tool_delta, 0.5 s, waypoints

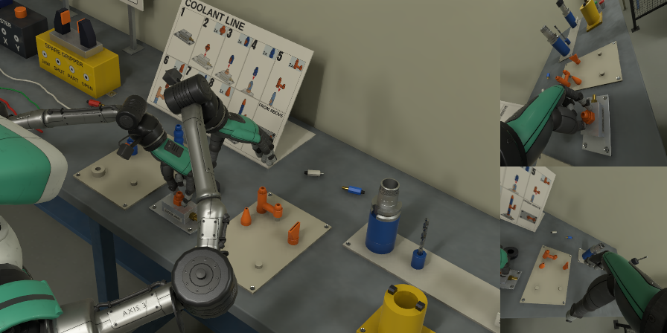R 1 972 1247, 0 100 0, 86 0 50, 96, tips 15 -12 123, 21 106 124, 4 106 125, -13 107 122, -28 104 102. L -119 1194 1408, 0 100 0, -98 0 22, 2, tips 0 -35 124, 29 -61 127, 7 -43 70, -10 -40 64, -22 -40 57. Camera 1249, 2 62 79, 100 -3 0

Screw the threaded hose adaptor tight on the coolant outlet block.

R500500500 L500500501500500500514t509511500i491492499m500500500r500500499l500500500
